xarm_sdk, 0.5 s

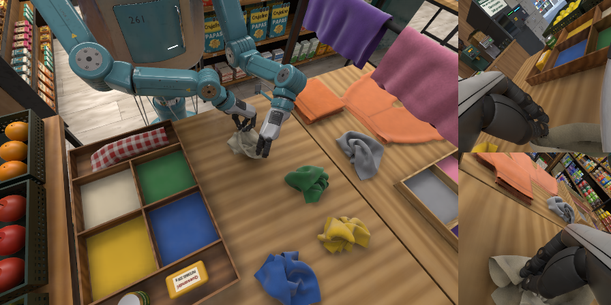R 492 178 809, 2 5 -100, 46 89 5, 0, tips 13 38 125, 23 47 124, 4 50 125. L 631 166 849, 20 -19 -96, -68 68 -27, 0, tips 15 -39 125, 23 -49 125, 3 -47 124. Base. Camera 889 -86 1379, -47 26 -85, 42 91 4
right.set_servo_cartesian([492.3, 178.2, 808.7, 177.0, 0.0, 152.8])
right.set_gripper_position(0)
right.move_thumb(12.8, 37.7, 124.5)
right.move_index(23.3, 46.5, 124.5)
right.move_middle(4.4, 50.0, 125.1)
left.set_servo_cartesian([631.4, 166.2, 848.7, -164.1, 0.1, -134.7])
left.set_gripper_position(0)
left.move_thumb(15.0, -38.7, 124.6)
left.move_index(23.2, -49.4, 125.4)
left.move_middle(3.5, -47.3, 124.2)
base.move(0.0, 0.0, 0.0)

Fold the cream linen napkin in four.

right.set_servo_cartesian([481.0, 165.7, 828.7, 175.5, 0.1, 151.5])
right.move_thumb(17.2, 57.7, 117.0)
right.move_index(19.2, 35.5, 119.7)
right.move_middle(4.8, 43.5, 121.9)
left.set_servo_cartesian([624.4, 161.5, 863.7, -163.6, 0.0, -134.7])
left.move_thumb(17.2, -59.0, 116.5)
left.move_index(19.1, -34.3, 118.4)
left.move_middle(4.3, -43.1, 121.9)
base.move(0.0, 0.1, 0.0)
